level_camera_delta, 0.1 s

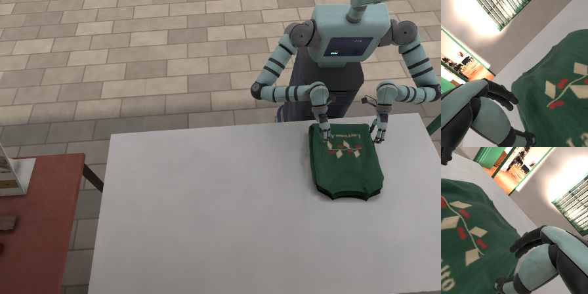R 423 1163 716, 7 98 -17, 14 -18 -97, 44, tips 13 12 105, 17 69 105, 4 69 105. L 648 1162 708, -8 98 -18, -1 18 98, 49, tips 13 -10 105, 17 -72 106, 3 -70 106. Base. Camera 1284, -3 87 50, 100 4 0

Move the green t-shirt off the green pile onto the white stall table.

R516499526494492508486t501506499i500494499m500498499 L485501529494501493496t500499500i500503500m500502500 B500500500
